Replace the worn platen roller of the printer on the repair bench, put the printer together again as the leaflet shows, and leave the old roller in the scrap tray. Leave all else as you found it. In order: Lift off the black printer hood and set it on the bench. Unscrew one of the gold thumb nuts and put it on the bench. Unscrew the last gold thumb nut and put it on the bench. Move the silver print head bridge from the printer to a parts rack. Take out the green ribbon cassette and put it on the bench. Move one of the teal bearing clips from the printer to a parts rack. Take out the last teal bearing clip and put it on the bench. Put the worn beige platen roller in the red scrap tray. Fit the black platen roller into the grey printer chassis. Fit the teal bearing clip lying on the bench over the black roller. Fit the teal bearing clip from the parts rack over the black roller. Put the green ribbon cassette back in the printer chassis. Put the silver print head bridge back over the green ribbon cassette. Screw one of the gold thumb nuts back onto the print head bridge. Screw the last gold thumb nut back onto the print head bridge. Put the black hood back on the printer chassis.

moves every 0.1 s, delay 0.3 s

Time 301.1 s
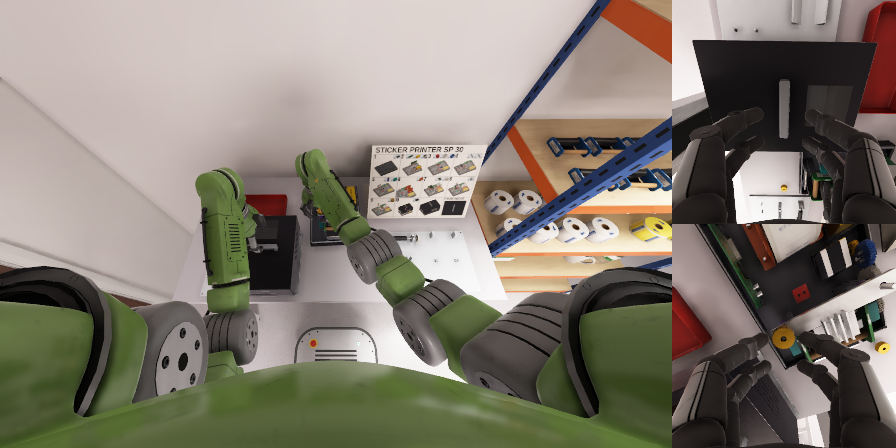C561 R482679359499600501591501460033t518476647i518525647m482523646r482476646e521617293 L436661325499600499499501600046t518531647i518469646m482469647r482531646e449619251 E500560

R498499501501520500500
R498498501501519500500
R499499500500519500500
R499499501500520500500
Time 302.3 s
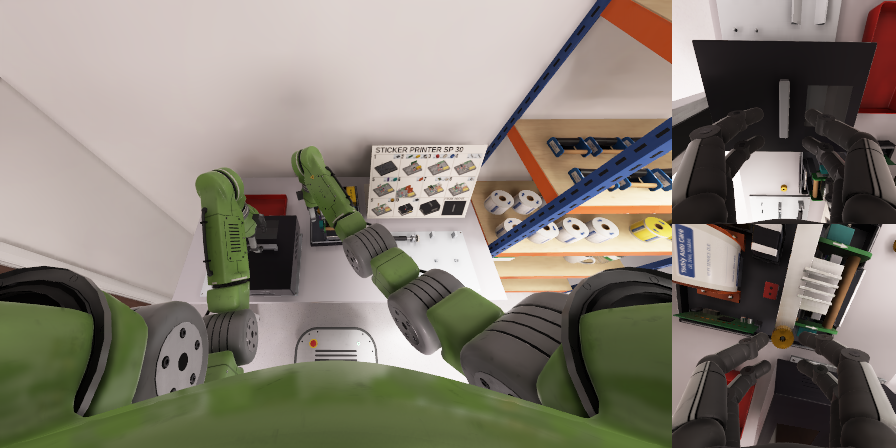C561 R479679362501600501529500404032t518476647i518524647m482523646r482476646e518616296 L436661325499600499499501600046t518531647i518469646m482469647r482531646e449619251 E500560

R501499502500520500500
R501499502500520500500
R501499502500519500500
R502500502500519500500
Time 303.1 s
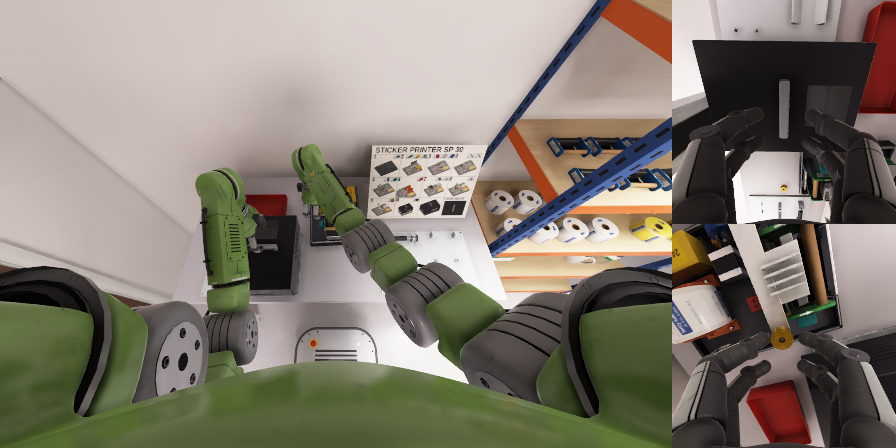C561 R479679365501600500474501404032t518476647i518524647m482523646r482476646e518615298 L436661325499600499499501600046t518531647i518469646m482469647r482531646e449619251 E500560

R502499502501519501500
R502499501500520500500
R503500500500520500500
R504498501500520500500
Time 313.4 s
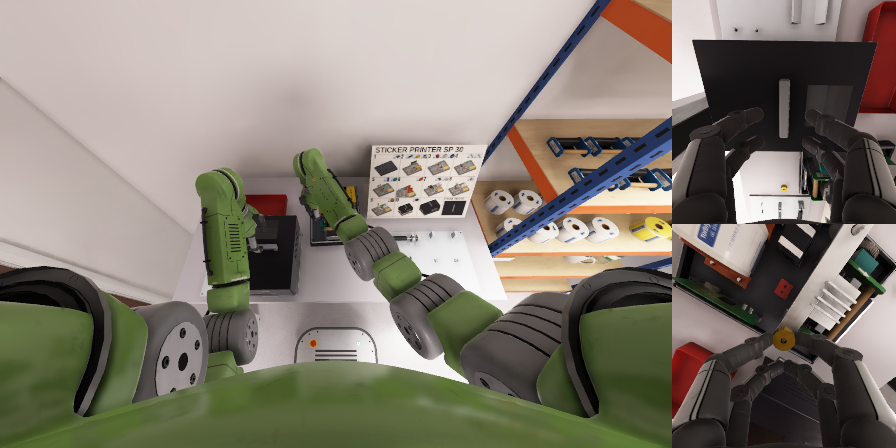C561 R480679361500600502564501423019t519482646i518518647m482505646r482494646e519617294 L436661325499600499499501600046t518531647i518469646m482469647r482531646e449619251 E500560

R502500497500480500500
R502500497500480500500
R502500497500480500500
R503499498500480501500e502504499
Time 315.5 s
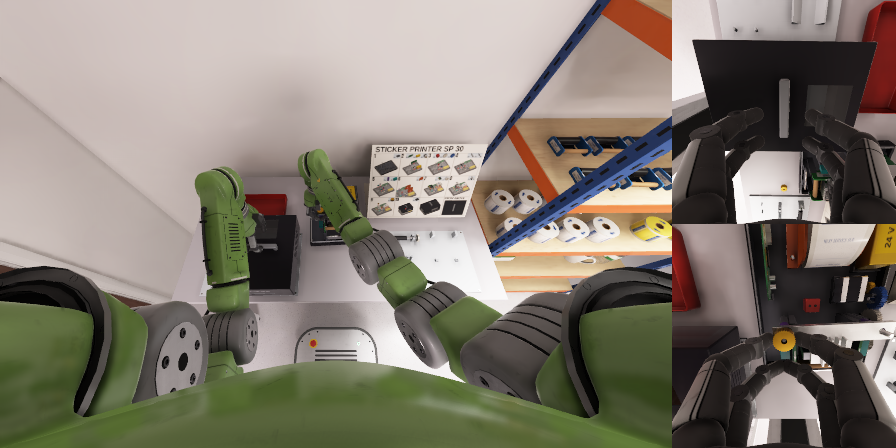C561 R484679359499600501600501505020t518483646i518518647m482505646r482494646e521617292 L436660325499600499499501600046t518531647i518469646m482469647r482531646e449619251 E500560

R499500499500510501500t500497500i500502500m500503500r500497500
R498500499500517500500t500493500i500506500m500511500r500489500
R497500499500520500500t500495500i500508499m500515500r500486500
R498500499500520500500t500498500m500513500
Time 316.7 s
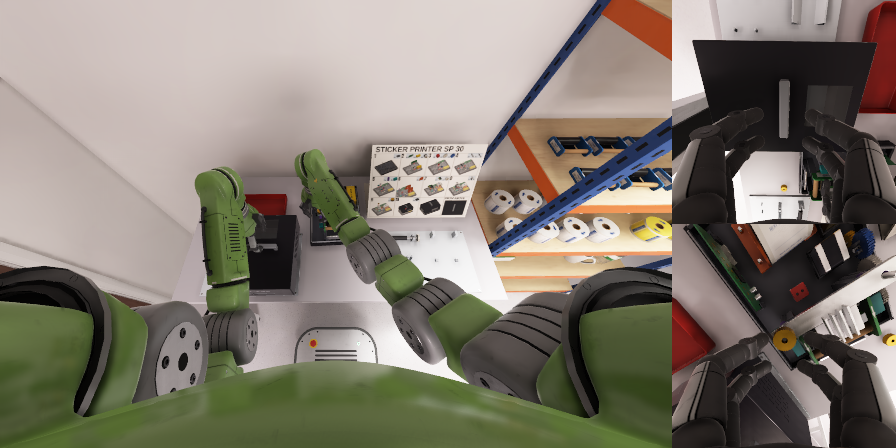C561 R481679360499600501587501451038t518476646i518530646m482523646r482477646e520617293 L436660325499600499499501600046t518531647i518469646m482469647r482531646e449619251 E500560

R499499501500520500500
R499498502500520500500
R499499502500520500500
R499499501500519500500
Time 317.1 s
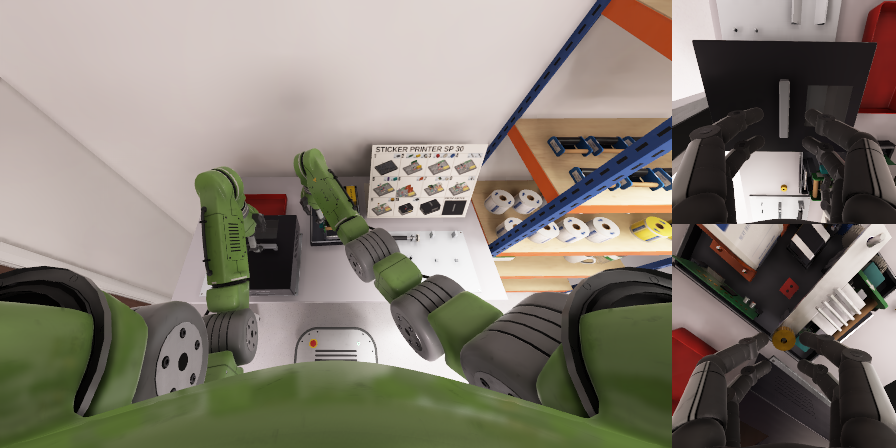C561 R480679360500600501570501429033t518476647i518525646m482524646r482476646e520617294 L436660325499600499499501600046t518531647i518469646m482469647r482531646e449619251 E500560

R499499501500519500500
R500499502501520500500
R500500502501520500500
R500500501500519501500
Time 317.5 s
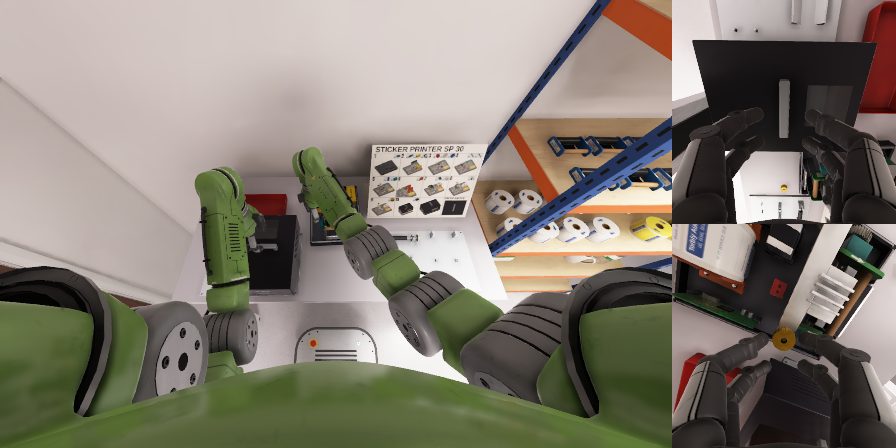C561 R479679362500600501547501412032t518476647i518524646m482524646r482476646e519616295 L436660325499600499499501600046t518531647i518469646m482469647r482531646e449619251 E500560

R501498501500519501500
R502499502500520500500
R501499502500520500500
R501499502500520500500
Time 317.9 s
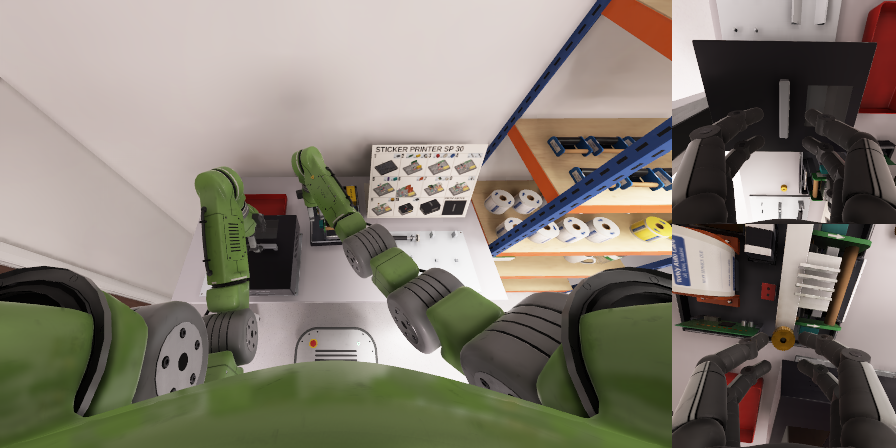C561 R479679363500600502521501402032t518476647i518524646m482524646r482476646e518616296 L436660325499600499499501600046t518531647i518469646m482469647r482531646e449619251 E500560

R501499502500520500500
R502499502500520500500
R502499502500519501500
R502499502500519501500
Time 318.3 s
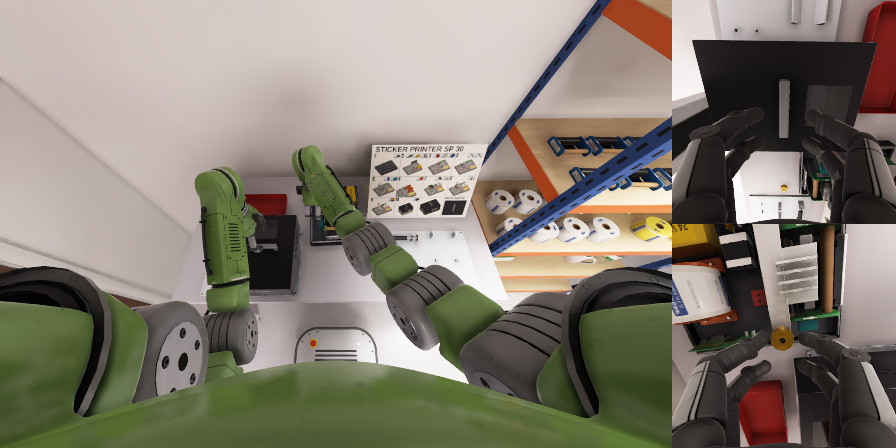C561 R479679364501600501492501400032t518476647i518524646m482524646r482476646e518615297 L436660325499600499499501600046t518531647i518469646m482469647r482531646e449619251 E500560

R502500502500520500500
R502499502500520500500
R502499501500520500500
R503499501500520500500
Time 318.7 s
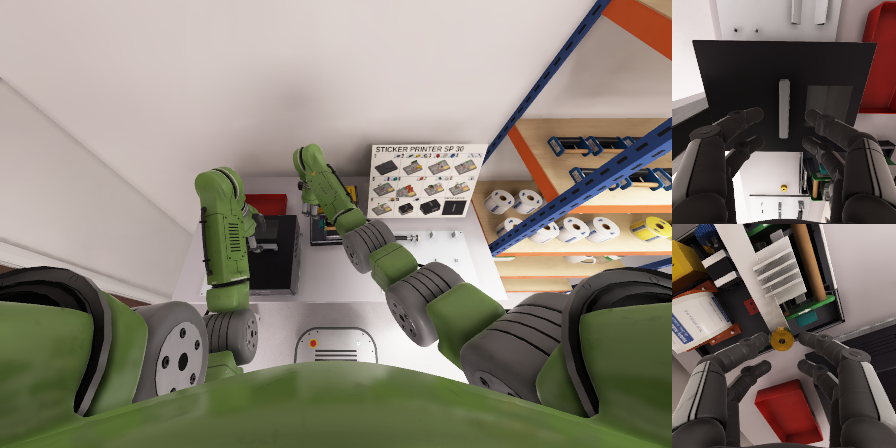C561 R479679365500600501465501406032t518476647i518524646m482524646r482476646e518615298 L436660325499600499499501600046t518531647i518469646m482469647r482531646e449619251 E500560

R503499501500519500500
R503499501500519500500
R503499500500520500500
R504499500500520500500
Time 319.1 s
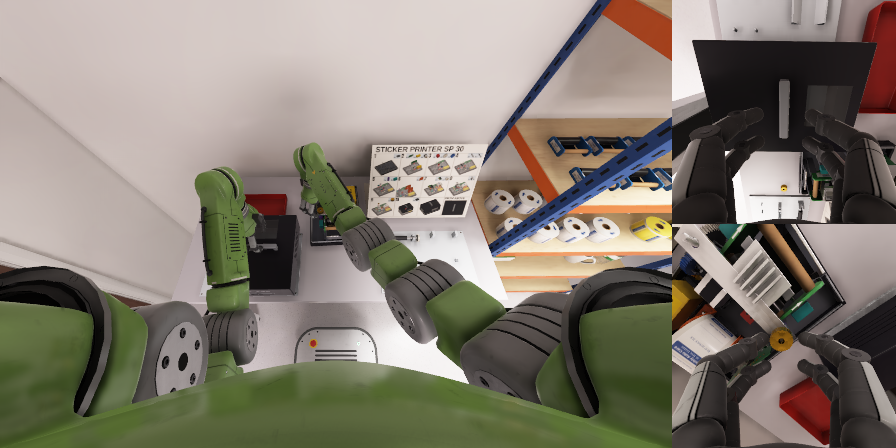C561 R479679367501600500439501420032t518476647i518524646m482524646r482476646e518614299 L436660325499600499499501600046t518531647i518469646m482469647r482531646e449619251 E500560

R504498501500520500500
R504499500500519500500
R504499500500519501500
R504499500500520501500
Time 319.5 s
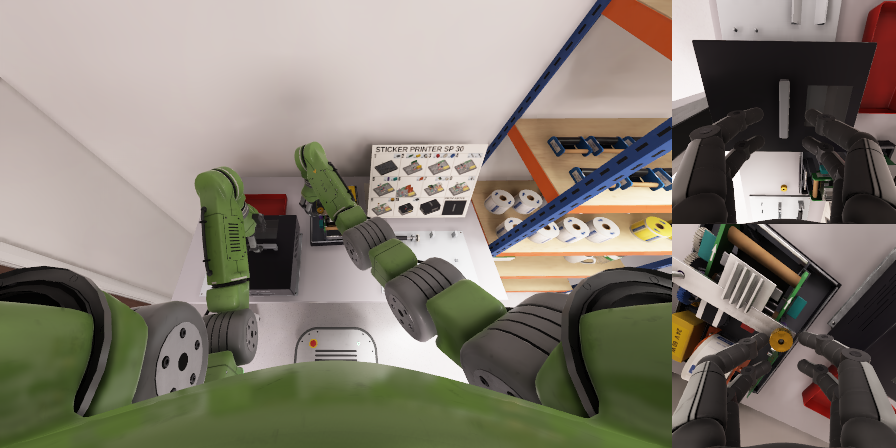C561 R480679368501600500420501440033t518475647i518524646m482524646r482476646e518614299 L436660325499600499499501600046t518531647i518469646m482469647r482531646e449619251 E500560

R504499500500520500500
R504499500500520500500
R504499500500520500500
R504499499500520500500
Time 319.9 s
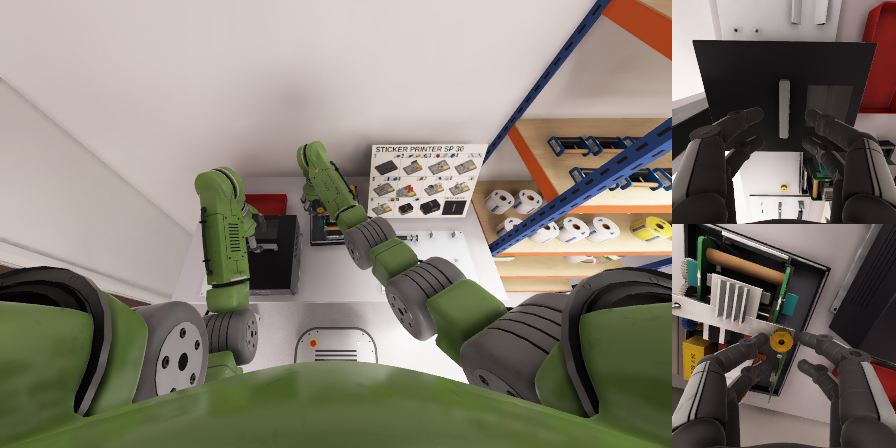C561 R482679368500600500406500465032t518476647i518524646m482524646r482476646e519615300 L436660325499600499499501600046t518531647i518469646m482469647r482531646e449619251 E500560

R504499499500519500500
R504499498500519500500
R504499499500520500500
R504499499500520500500
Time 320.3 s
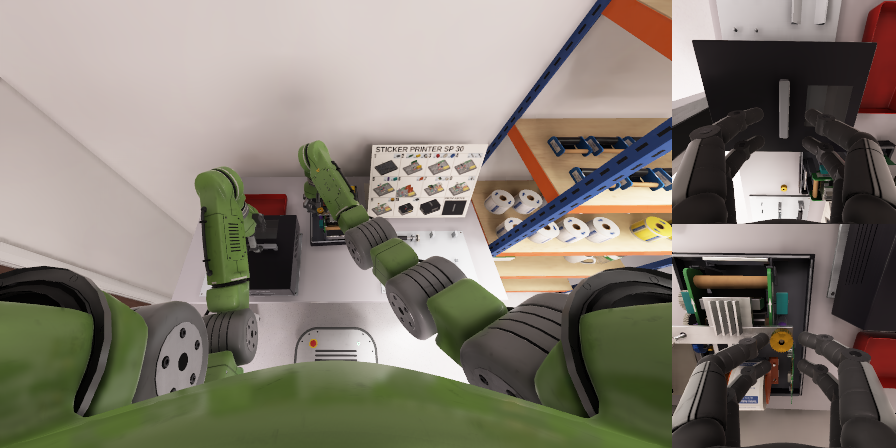C561 R483679369501600499400500493032t518476647i518524646m482524646r482476646e519615300 L436660325499600499499501600046t518531647i518469646m482469647r482531646e449619251 E500560

R504499499500520501500
R504499498500520501500
R504499497500519500500
R504500497500519500500
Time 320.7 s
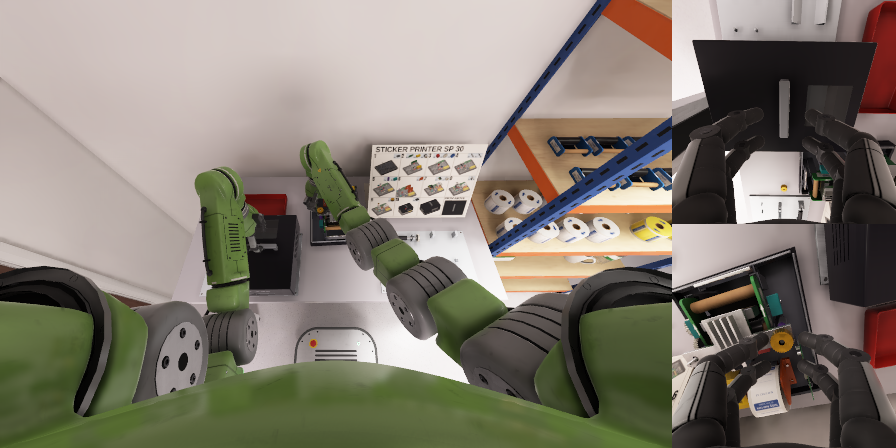C561 R484679369500600499402501521032t518476647i518524646m482524646r482476646e520616300 L436660325499600499499501600046t518531647i518469646m482469647r482531646e449619251 E500560

R504500497500520500500
R503499497500517500500
R502499497500509500500
hold
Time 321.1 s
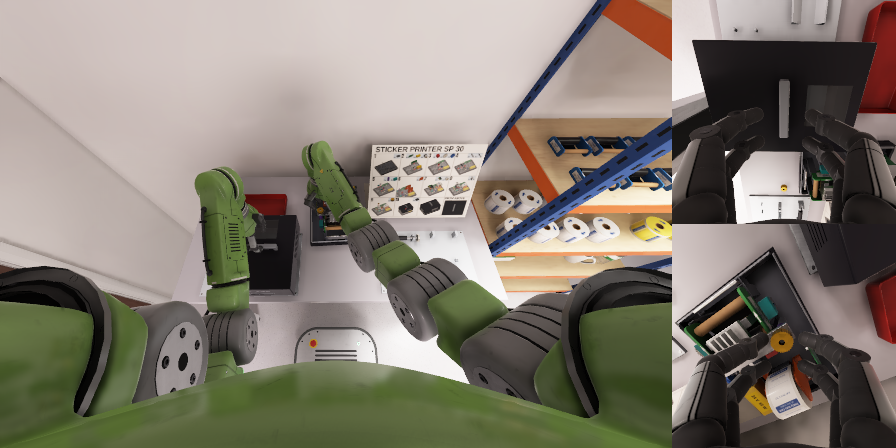C561 R485679368500600499412500548032t518476647i518524646m482524646r482476646e521617299 L436660325499600499499501600046t518531647i518469646m482469647r482531646e449619251 E500560

R501499499
hold
hold
hold
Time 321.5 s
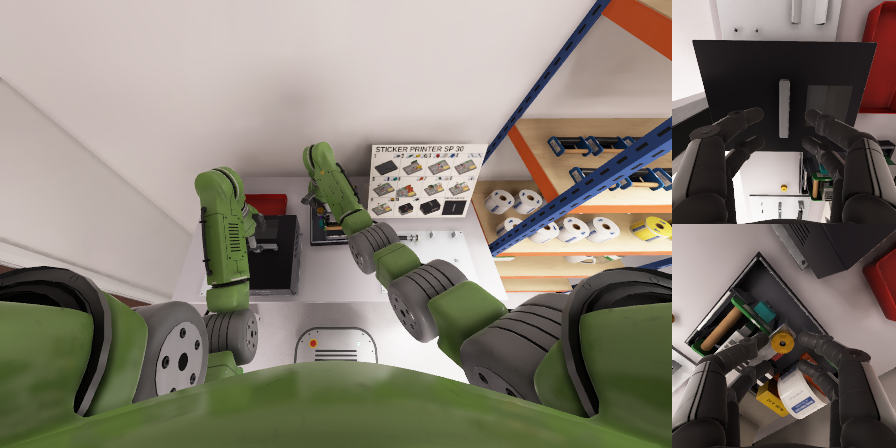C561 R486679368499600499421500561032t518476647i518524646m482524646r482476646e521618298 L436660325499600499499501600046t518531647i518469646m482469647r482531646e449619251 E500560

R501497499
hold
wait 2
R501500498
R501500498500500499500
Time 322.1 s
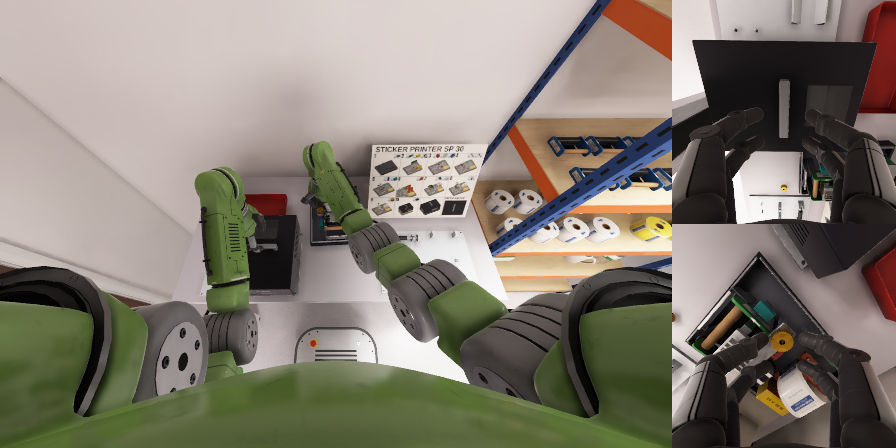C561 R486678368499600499421500561032t518476647i518524646m482524646r482476646e521618298 L436660325499600499499501600046t518531647i518469646m482469647r482531646e449619251 E500560

hold
hold
hold
Rt500505500i500496500m500495500r500504500
hold
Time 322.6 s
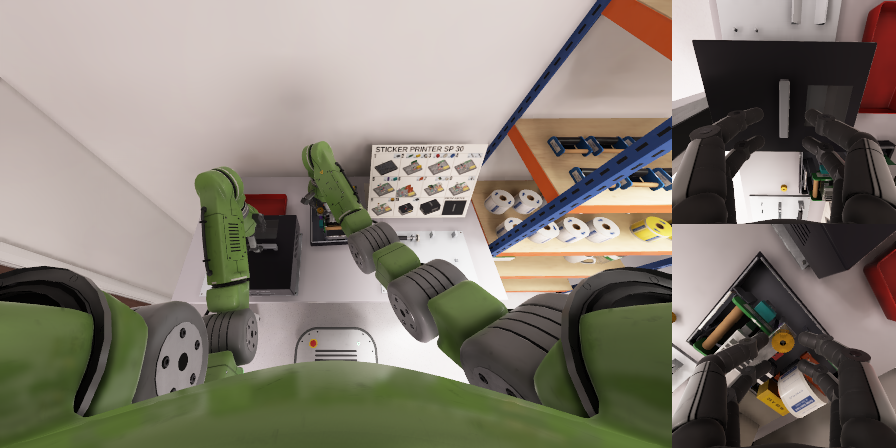C561 R486678368500600499421501561032t518476647i518524646m482524646r482476646e521618298 L436660325499600499499501600046t518531647i518469646m482469647r482531646e449619251 E500560

Rt500505500i500496500r500504500
Rt500505500i500496500m500495500r500504500
Rt500499500i500496500m500495500r500504500
Ri500496500m500495500r500504500
R500500499i500501500m500495500r500504500
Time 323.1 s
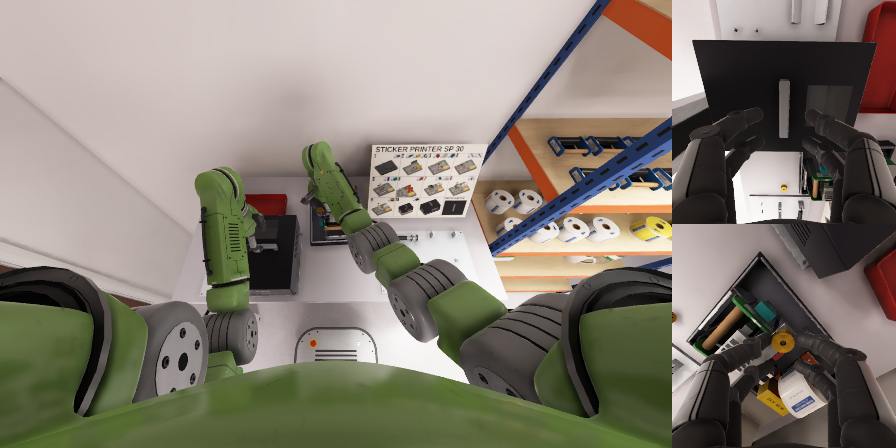C561 R486678368500600499421501561023t518480647i518520646m482519646r482480646e521618298 L436660325499600499499501600046t518531647i518469646m482469647r482531646e449619251 E500560

Rm500495500r500504500
Rt500501500m500495500r500504500
Rt500501500m500495500r500504500
Rm500495500r500504500
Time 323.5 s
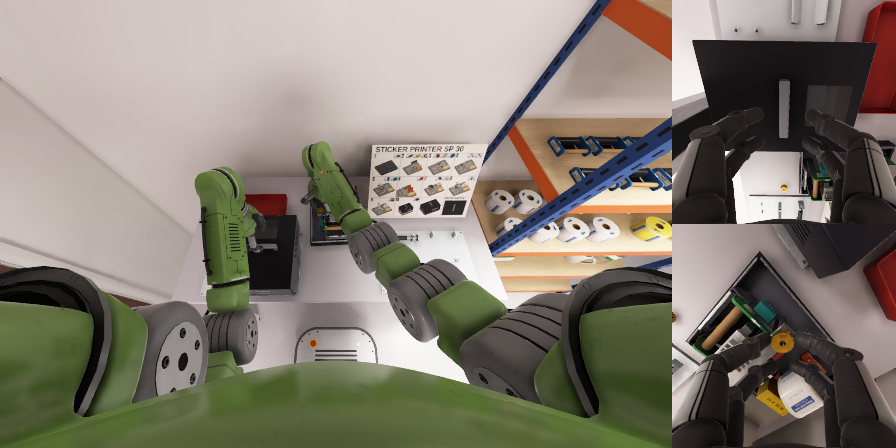C561 R486679368500600499421501561024t518479647i518519647m482513647r482485646e521618298 L436660325499600499499501600046t518531647i518469646m482469647r482531646e449619251 E500560

Rm500495500r500504500
Rm500496500r500504500
Rr500504500
Rr500505500
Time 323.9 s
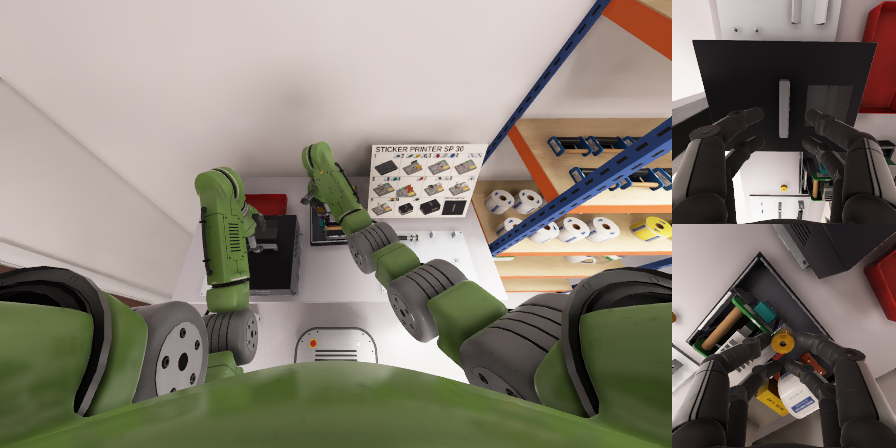C561 R486679368500600499421501561024t518479647i518520647m482507647r482490646e521618298 L436660325499600499499501600046t518531647i518469646m482469647r482531646e449619251 E500560

Rt500504499i500496499m500495498r500504498
Rt500507498i500491497m500490495r500508496
Rt500510497i500487496m500486493r500511494
Rt500507497i500491497m500489494r500509495
Rt500508497i500490497m500488495r500510495
hold
Rm500488495
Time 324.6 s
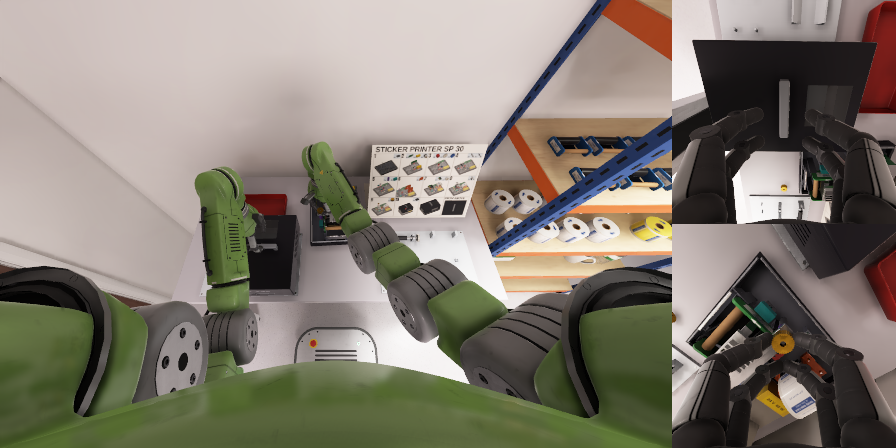C561 R486679367500600499421501561019t519482646i518517646m482504646r482493646e521618298 L436660325499600499499501600046t518531647i518469646m482469647r482531646e449619251 E500560

Rr500511495
Rt500509497i500490496m500488494
Ri500489496r500512495
Rm500487494
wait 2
R501498499500496500500
R500498500500489500500
R498499501500483500500
R498499501500480500500
R498499500500480501500
R497499500500480501500
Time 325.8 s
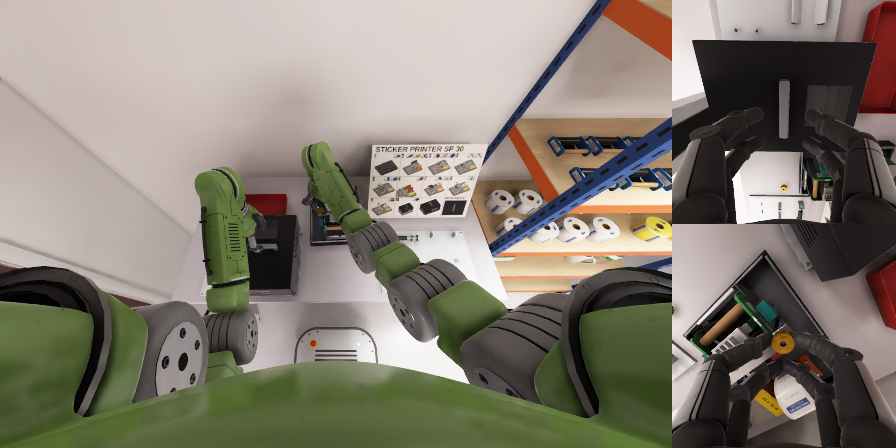C561 R486679368501600499415501553019t519482646i518517646m482504646r482492646e521617298 L436660325499600499499501600046t518531647i518469646m482469647r482531646e449619251 E500560

R497499500500480500500
R497499500500480500500
R497499500500480500500
R497498500500480500500
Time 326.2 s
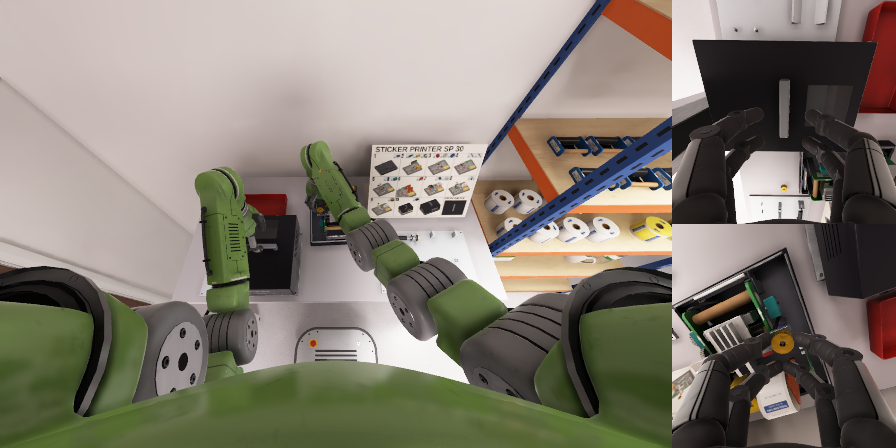C561 R484679368500600499404501526019t519481647i518517646m482504646r482492646e520616299 L436660325499600499499501600046t518531647i518469646m482469647r482531646e449619251 E500560

R497498499501480500500
R497499499501480500500
R497499499500480500500
R497499499500480500500
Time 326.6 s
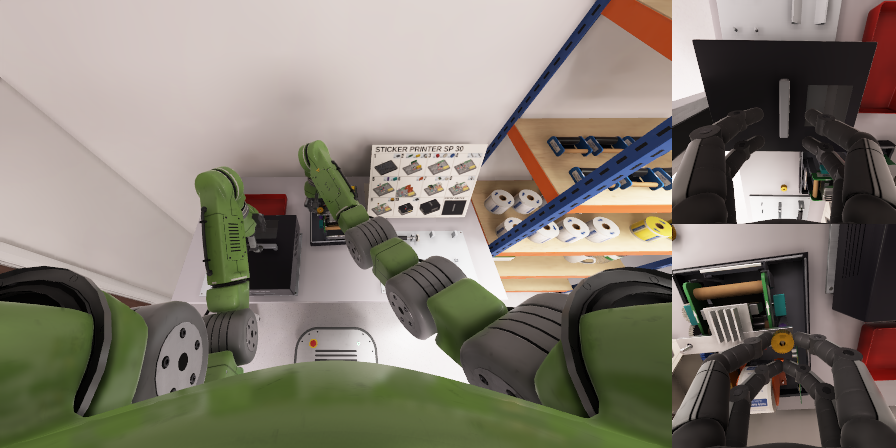C561 R483679369501600499400501498019t519481647i518517646m482504646r482492646e519615300 L436660325499600499499501600046t518531647i518469646m482469647r482531646e449619251 E500560

R497499499500481501500
R497499498500481501500
R497499498500480500500
R497499498500480500500
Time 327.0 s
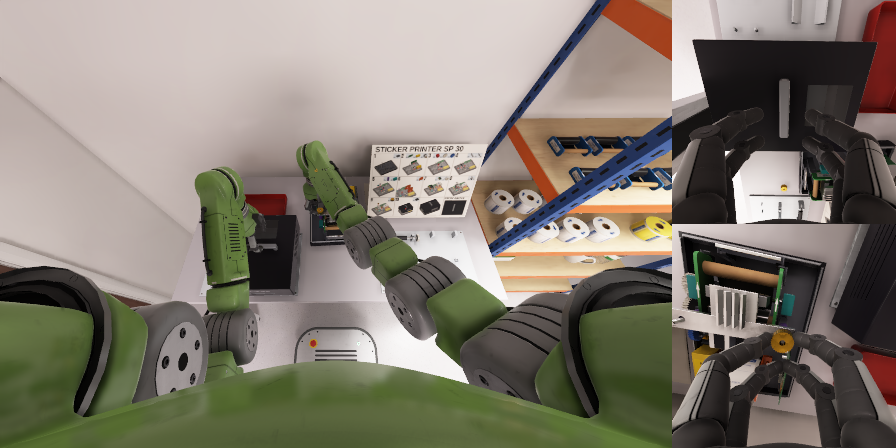C561 R482679368502600500405501470019t519481647i518517646m482504646r482492646e518614300 L436660325499600499499501600046t518531647i518469646m482469647r482531646e449619251 E500560

R497499497500480500500
R497499497500480500500
R497499497500480500500
R497499496500480500500
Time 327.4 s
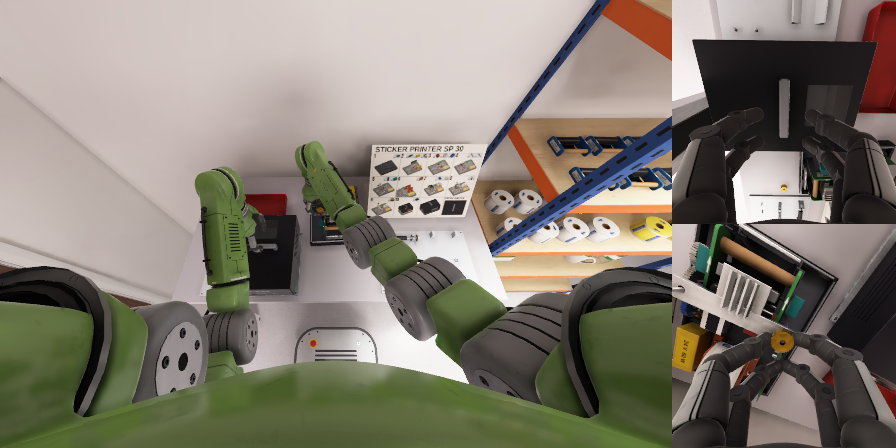C561 R481679368501600500417501444019t519481647i518517646m482504646r482492646e518614300 L436660325499600499499501600046t518531647i518469646m482469647r482531646e449619251 E500560

R497500496500480500500
R498500496500480501500
R498499496500481501500
R498499496500481500500
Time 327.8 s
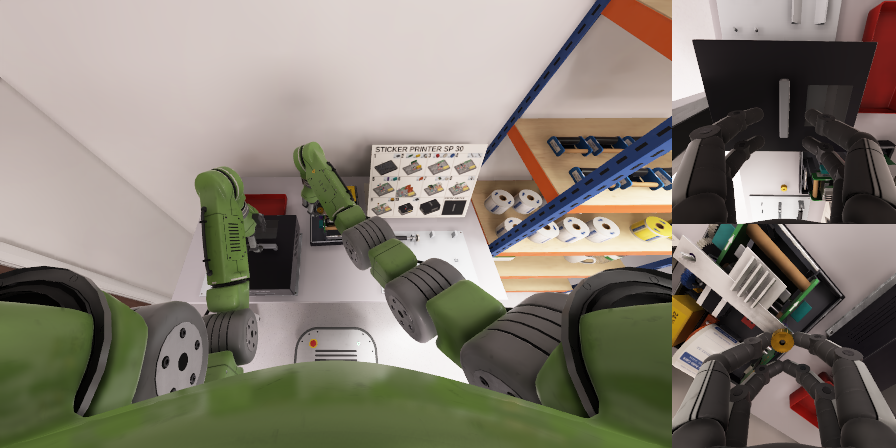C561 R480679367502600500436501423019t519481647i518517646m482504646r482492646e517614299 L436660325499600499499501600046t518531647i518469646m482469647r482531646e449619251 E500560

R498499496500480500500
R498499495500480500500
R499499495500480500500i501490497
R499499495500480500500i501490497
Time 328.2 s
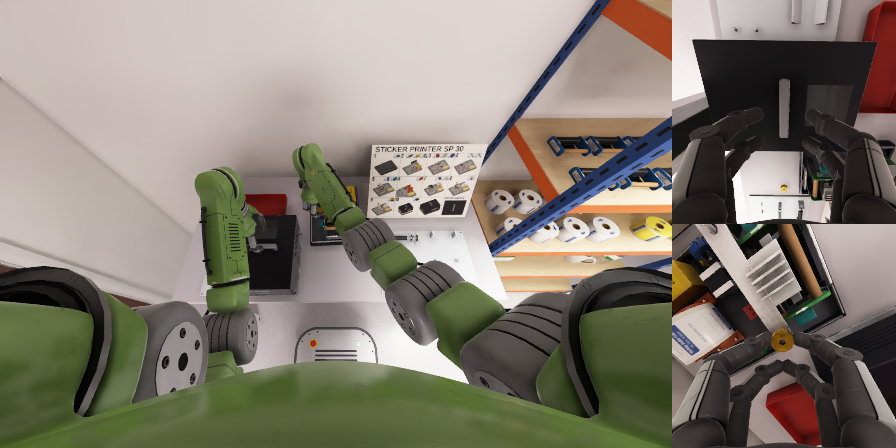C561 R479679366502600501460501408019t519481647i518517646m482504646r482492646e517614298 L436660325499600499499501600046t518531647i518469646m482469647r482531646e449619251 E500560

R499499495500480500500i501490497
R499499495500480500500i501489497
R499499495500480500500i501489496
R500499495500480501500i501489496
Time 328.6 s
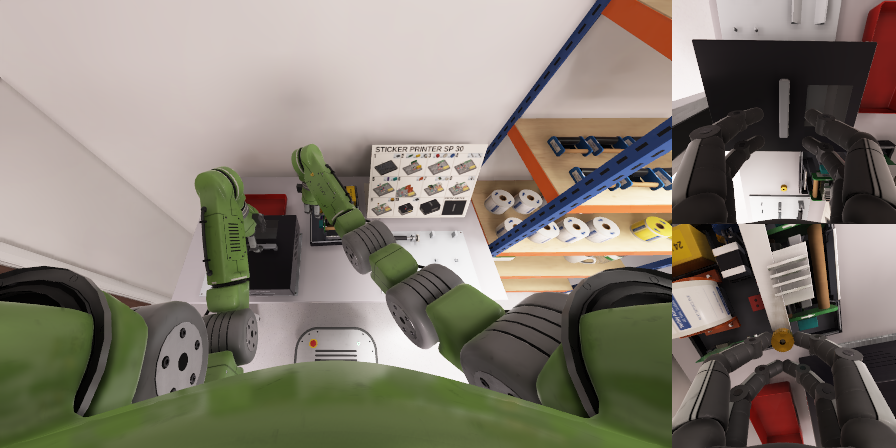C561 R479679364502600501487501401019t519481647i518517646m482504646r482492646e517615297 L436660325499600499499501600046t518531647i518469646m482469647r482531646e449619251 E500560

R500499495500480501500i502489496
R500500495500480500500i502489496
R500500495500480500500i502489496
R500499495500481500500i502489496
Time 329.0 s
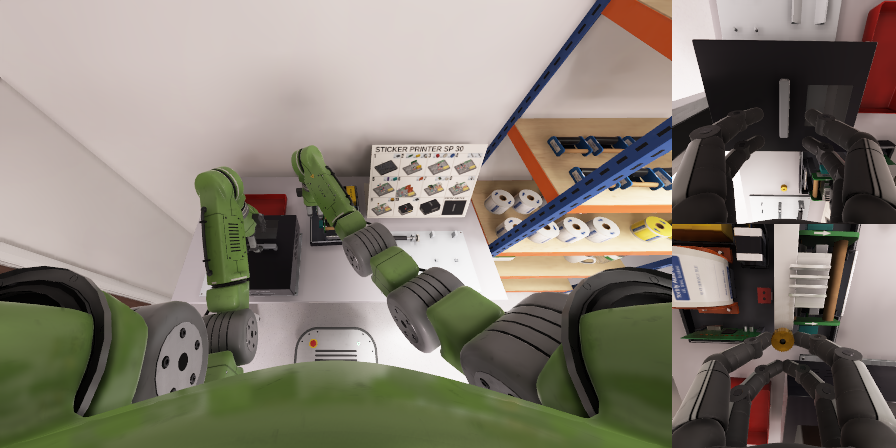C561 R479679363501600501516501401019t519481647i518517646m482504646r482492646e518615296 L436660325499600499499501600046t518531647i518469646m482469647r482531646e449619251 E500560

R500499495500481500500i502489496
R501499495499480500500i502489496
R501499496499480500500i502489496
R501500495500480500500i502488496
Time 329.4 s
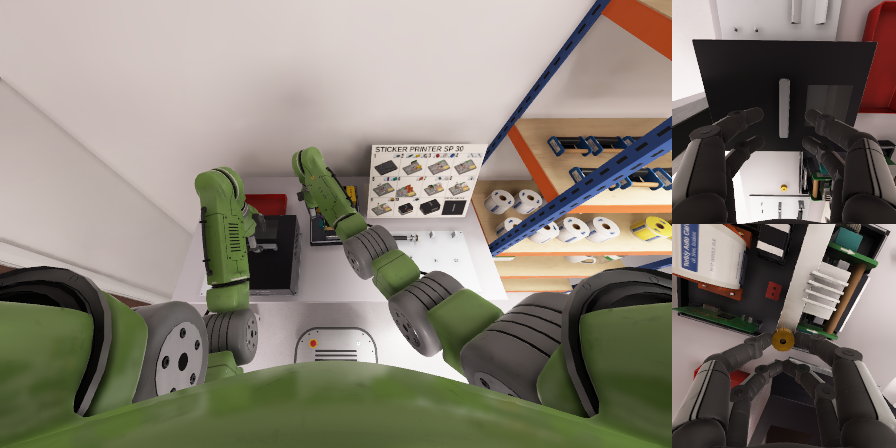C561 R479679362501600502542501409019t519482646i518517646m482504646r482492646e518616295 L436660325499600499499501600046t518531647i518469646m482469647r482531646e449619251 E500560

R501500495500480500500i502488496
R502500495500480500500i502487496
R502500495500480500500i502488496
R502500496500480500500i502487495
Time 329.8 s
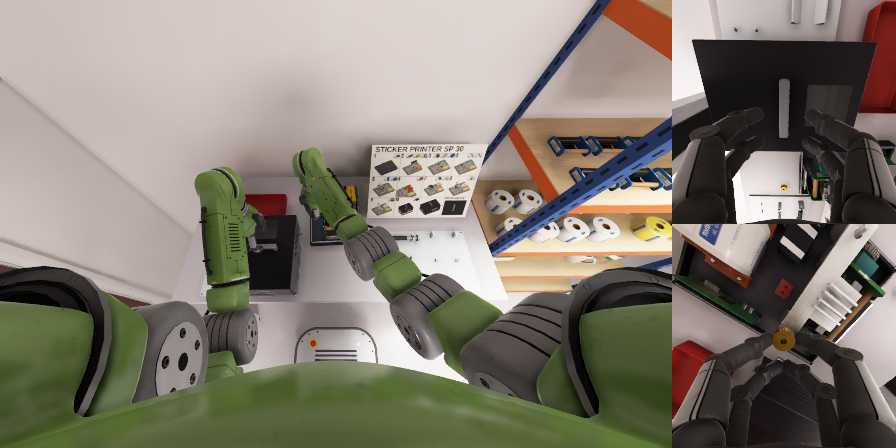C561 R480679361500600502566501425019t519482646i518518646m482504646r482492646e519616294 L436660325499600499499501600046t518531647i518469646m482469647r482531646e449619251 E500560

R502500496500480500500i502487495
R502500496500480500500i502488496
R502500497500480500500t499507498i502487496
R503500497499480500500i502487496
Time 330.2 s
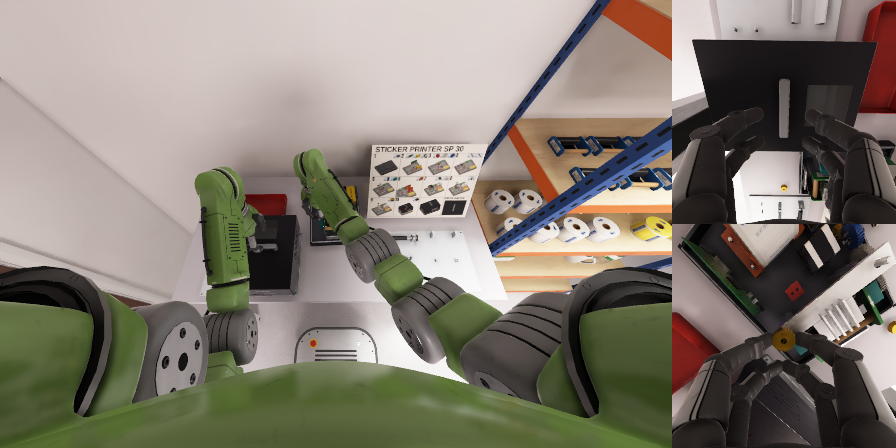C561 R481679360500600502585501447019t519483646i518518646m482504646r482492646e520617293 L436660325499600499499501600046t518531647i518469646m482469647r482531646e449619251 E500560

R503500497499480500500i502487496
R503500497500480500500i502487495
R503500497500480501500i502487495
R503500497500480501500i502487495
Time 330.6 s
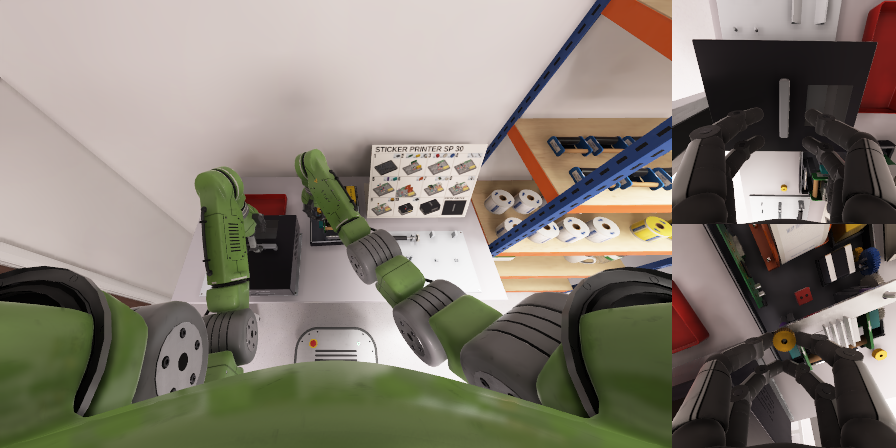C561 R482679359500600501596500472019t518483646i518518647m482504646r482492646e520617292 L436660325499600499499501600046t518531647i518469646m482469647r482531646e449619251 E500560

R503500498500484500500i502487496
R501500498500491500500i502487496
Ri502486495
Rt500505498i502488496m500489495r500511495
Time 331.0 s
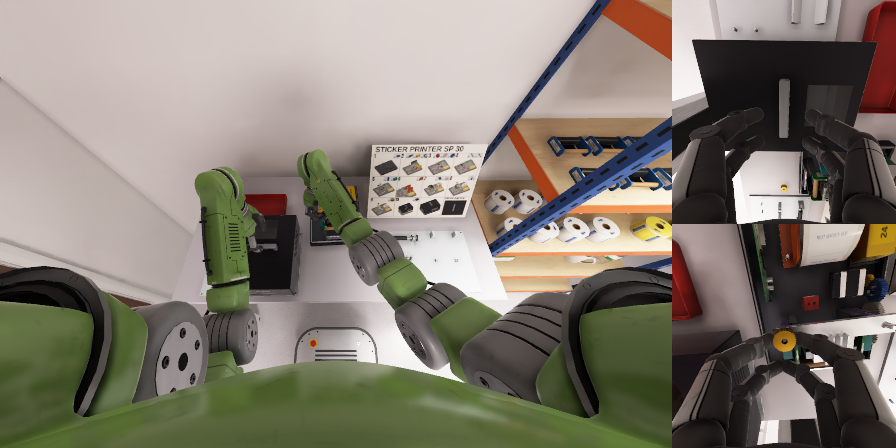C561 R483679359499600502600501500019t518483646i518519646m482504646r482492646e521617292 L436660325499600499499501600046t518531647i518469646m482469647r482531646e449619251 E500560

Rt500506498i502486495m500488494r500512495
Rt500503499i501493498m500494497r500506498
R500499498499500500500t500501500i500499500m500499500r500501500
Rt500499500i500501500m500501500r500499500
R500499498t500498500i500501500m500501500r500498500
R500499498500505500500t500497500i500501500m500502500
R499499498500512500500t500497500i500502500m500503500r500498500
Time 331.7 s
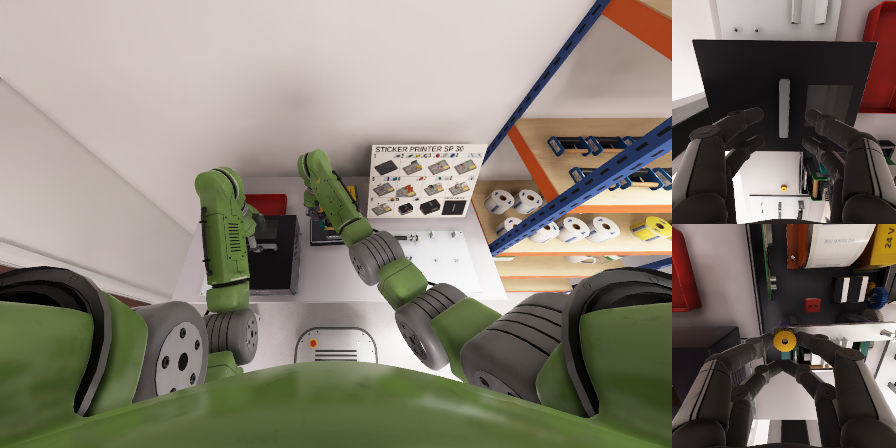C561 R483678359499600501600501505021t518483647i518520647m482504647r482492647e521617292 L436660325499600499499501600046t518531647i518469646m482469647r482531646e449619251 E500560

R498499499500518500500t500492500i500508500m500512500r500488500
R498499499500520500500t500494500m500517500r500487500
R498499500500520500500t500498500i500504500r500489500
R499499500500520500500i500499500
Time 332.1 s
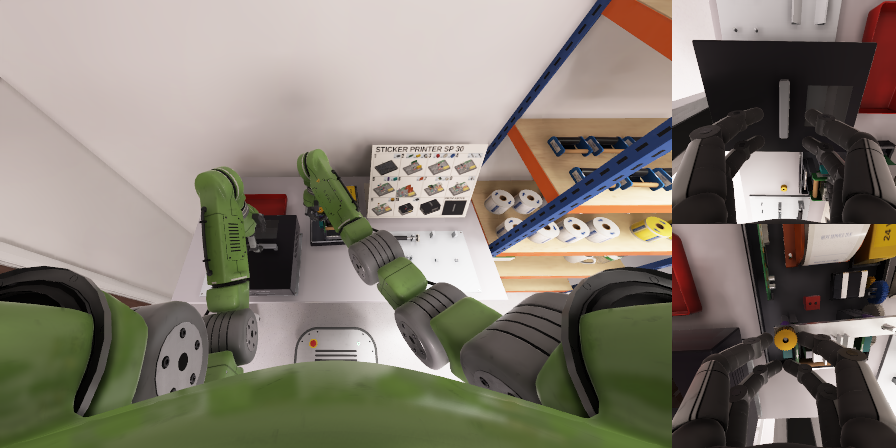C561 R483678359499600501600501497026t518480647i518522647m482507647r482490647e521617292 L436660325499600499499501600046t518531647i518469646m482469647r482531646e449619251 E500560

R498499500500520500500i500496500
R497499500500520500500i500496500
R498499500500519500500
R498499500500519500500
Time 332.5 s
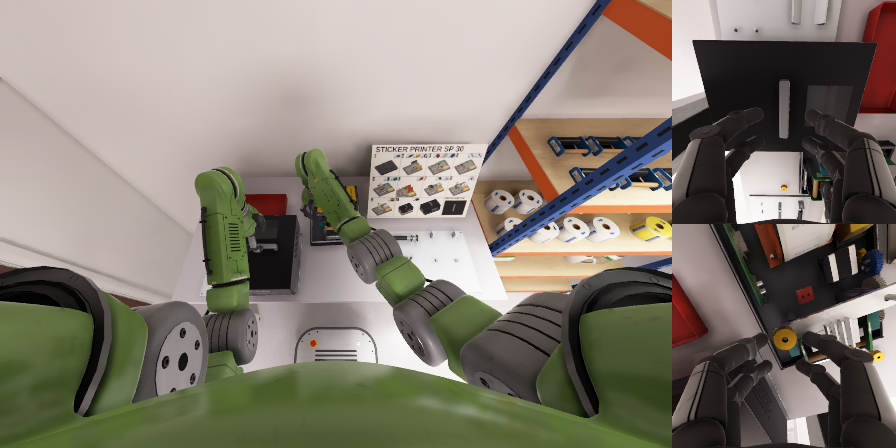C561 R482678359500600501595500469037t518475647i518528647m482522647r482477647e521617293 L436660325499600499499501600046t518531647i518469646m482469647r482531646e449619251 E500560

R498499501500520500500
R499500501500520500500
R499499501500520500500
R499499501501520500500
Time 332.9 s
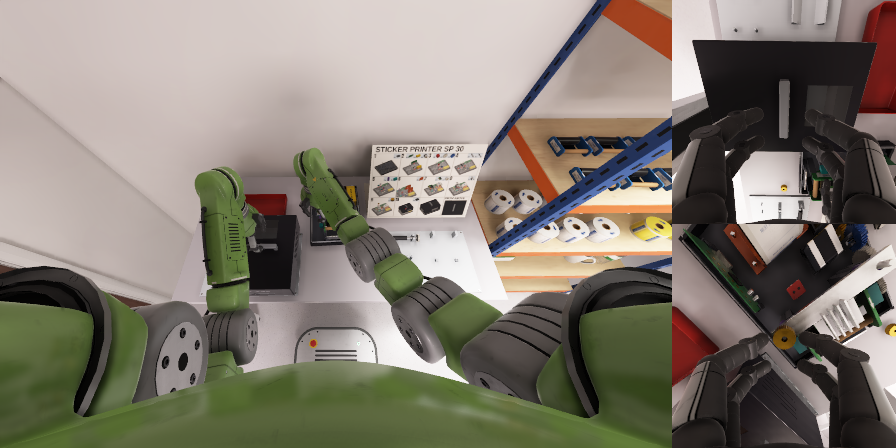C561 R481678360500600501583500444033t518476647i518524647m482524647r482476647e520616293 L436660325499600499499501600046t518531647i518469646m482469647r482531646e449619251 E500560

R499499501501519500500
R499500501500519500500
R499499502500520500500
R500498502500520500500
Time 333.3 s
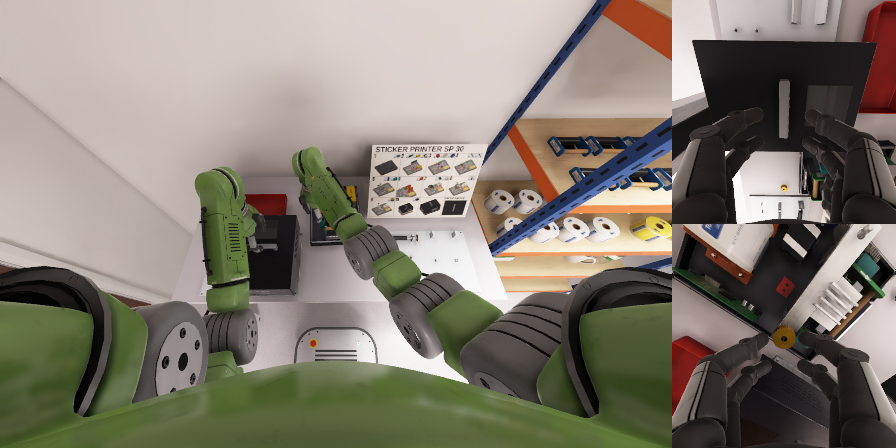C561 R479678361500600501563500423032t518476647i518524647m482524647r482476647e519616294 L436660325499600499499501600046t518531647i518469646m482469647r482531646e449619251 E500560

R501499501500519500500
R500499502500519500500
R500499502501520500500
R501499502501520500500
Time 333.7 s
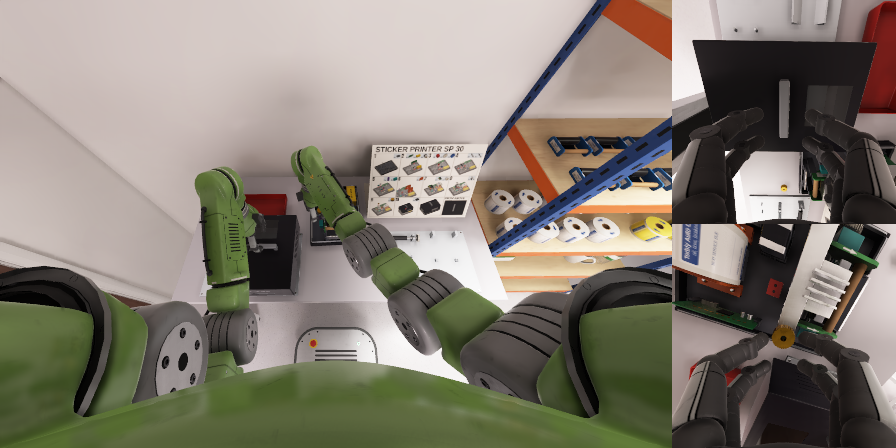C561 R479678362501600500539500408032t518476647i518524647m482524647r482476647e518615296 L436660325499600499499501600046t518531647i518469646m482469647r482531646e449619251 E500560

R501499501500520500500
R501499502500520500500
R501499502500520500500
R502499502500519500500
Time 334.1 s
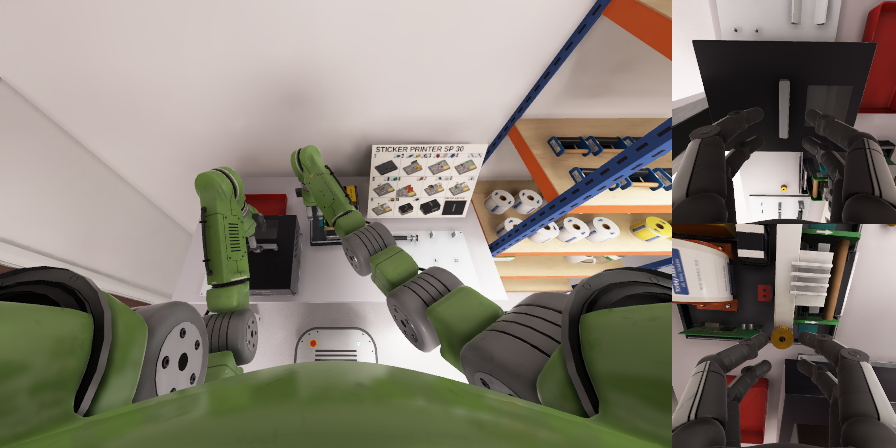C561 R478678363501600501512501401032t518476647i518524647m482524647r482476647e518615296 L436660325499600499499501600046t518531647i518469646m482469647r482531646e449619251 E500560

R502499502500519500500
R502499502500520500500
R502499502500520500500
R503500501500520500500
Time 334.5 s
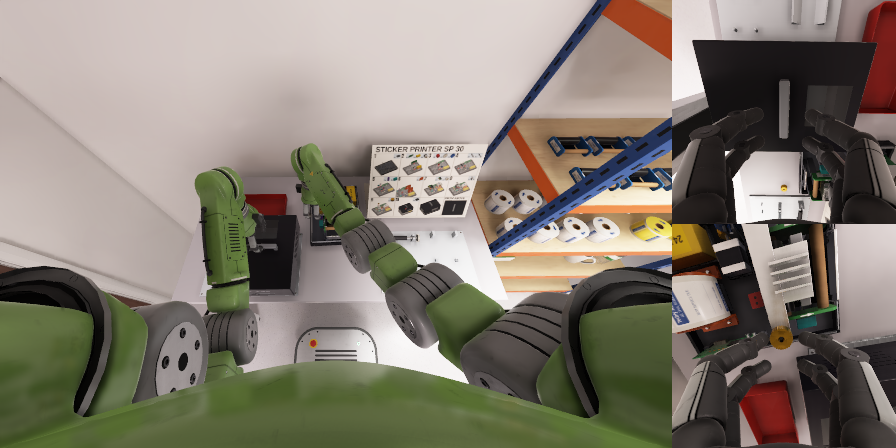C561 R479678364502600500484500401032t518476647i518524647m482524647r482476647e517614298 L436660325499600499499501600046t518531647i518469646m482469647r482531646e449619251 E500560

R502499502501519500500
R502499501501519500500
R503499501500520500500
R504499501500520500500
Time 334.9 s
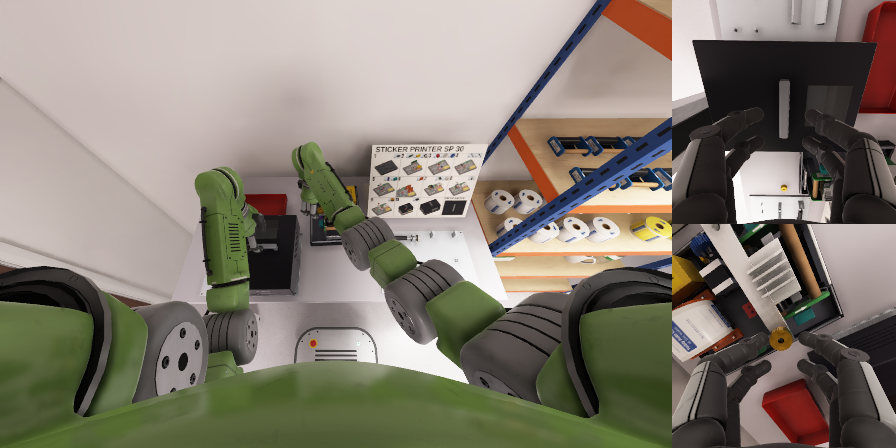C561 R479678366502600499456500410032t518476647i518524647m482524647r482476647e517614299 L436660325499600499499501600046t518531647i518469646m482469647r482531646e449619251 E500560

R503499501500519500500
R503499501500519500500
R503499501500520500500
R503498500501520500500
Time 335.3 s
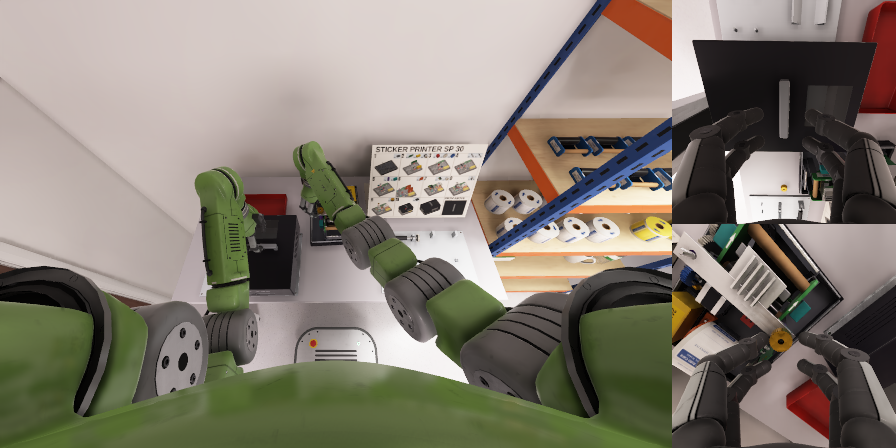C561 R480678367502600499433501426032t518476647i518524647m482524647r482476647e518614299 L436660325499600499499501600046t518531647i518469646m482469647r482531646e449619251 E500560

R504498500501520500500
R504499500500520500500
R504499501500519500500
R504499500500519500500
